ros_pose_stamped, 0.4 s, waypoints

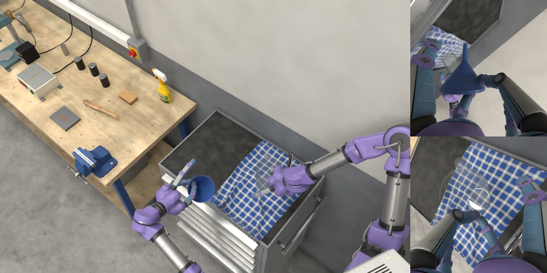R 511 -398 131, 42 -25 -87, -83 28 -49, 0, tips 0 -10 178, 116 0 177, 0 8 176, -116 0 177. L 767 -138 243, -2 -95 -32, 100 -1 -6, 0, tips 0 8 178, 115 0 177, 0 -8 178, -116 0 176. Camera 166 390 1640, 40 -43 -81, -80 -60 -7
right_pose: {position: {x: 0.5109, y: -0.3983, z: 0.1307}, orientation: {x: -0.552, y: 0.794, z: -0.232, w: 0.106}}
right_gripper: {position: 0.0000}
right_thumb: {thumb_x: 0.0000, thumb_y: -0.0098, thumb_z: 0.1781}
right_index: {index_x: 0.1158, index_y: 0.0002, index_z: 0.1767}
right_middle: {middle_x: -0.0001, middle_y: 0.0081, middle_z: 0.1765}
right_ring: {ring_x: -0.1156, ring_y: -0.0004, ring_z: 0.1767}
left_pose: {position: {x: 0.7671, y: -0.1377, z: 0.2425}, orientation: {x: 0.564, y: 0.584, z: -0.430, w: 0.395}}
left_gripper: {position: 0.0000}
left_thumb: {thumb_x: 0.0000, thumb_y: 0.0085, thumb_z: 0.1776}
left_index: {index_x: 0.1154, index_y: 0.0001, index_z: 0.1770}
left_middle: {middle_x: 0.0004, middle_y: -0.0080, middle_z: 0.1778}
left_ring: {ring_x: -0.1161, ring_y: 0.0000, ring_z: 0.1765}

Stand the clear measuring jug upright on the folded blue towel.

right_pose: {position: {x: 0.5109, y: -0.3984, z: 0.1257}, orientation: {x: -0.552, y: 0.794, z: -0.233, w: 0.107}}
right_thumb: {thumb_x: 0.0000, thumb_y: 0.0119, thumb_z: 0.1630}
right_index: {index_x: 0.1167, index_y: 0.0002, index_z: 0.1766}
right_middle: {middle_x: 0.0019, middle_y: -0.0041, middle_z: 0.1700}
right_ring: {ring_x: -0.1165, ring_y: -0.0003, ring_z: 0.1767}
left_pose: {position: {x: 0.7669, y: -0.1379, z: 0.2427}, orientation: {x: 0.564, y: 0.584, z: -0.430, w: 0.395}}
left_gripper: {position: 0.0002}
left_thumb: {thumb_x: 0.0000, thumb_y: -0.0032, thumb_z: 0.1703}
left_index: {index_x: 0.1152, index_y: 0.0001, index_z: 0.1771}
left_middle: {middle_x: 0.0001, middle_y: 0.0128, middle_z: 0.1630}
left_ring: {ring_x: -0.1157, ring_y: 0.0000, ring_z: 0.1766}
